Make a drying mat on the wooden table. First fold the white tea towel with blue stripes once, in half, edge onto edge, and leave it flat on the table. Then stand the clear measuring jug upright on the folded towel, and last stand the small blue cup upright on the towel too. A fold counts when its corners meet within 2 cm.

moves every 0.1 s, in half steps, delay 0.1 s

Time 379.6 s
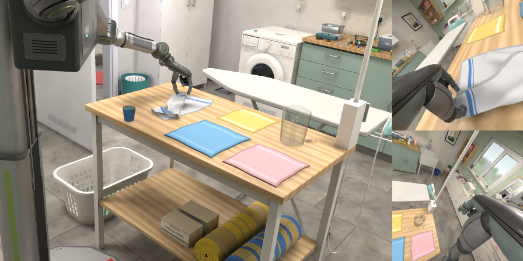C524 R563477615500600500600500507114t518487647i525624648m505625649r485625645l467623622e500486568 L496681785508600500400508498023t518472648i518415650m508449588r489452579l475454571e403600741

Li500501499
hold
hold
L494502498t500498500i499504500
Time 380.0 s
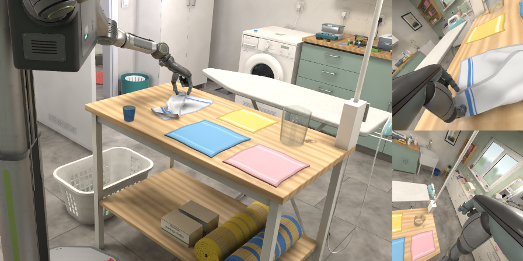C524 R563477614500600500600500507114t518487647i525624648m505625649r485625645l467623622e499486568 L496681785507600500400507498022t518472648i518416649m508448588r489452579l475454571e403600741

L491502498t500496500
L490502496500500497500i500504500
L487502497501500496500t499497500i500505500
L487502497500500494500t499497500i500505500
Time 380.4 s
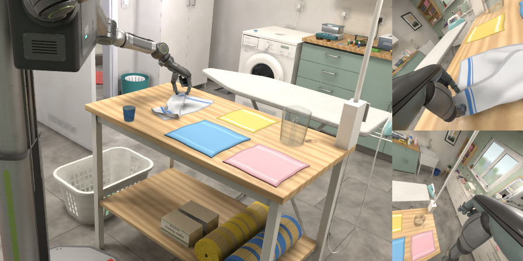C524 R563477614500600500600500507114t518487647i525624648m505625649r485625645l467623622e499486568 L495682785508600500400508498017t518469648i518419649m508448588r489452579l475454571e402600741

L487502497500500494500t500497500i500505500
L487502497501500493500t500498501i501505500
L487502497501500493500t500498501i501505500
L487502497499500492500t499498501i500505500
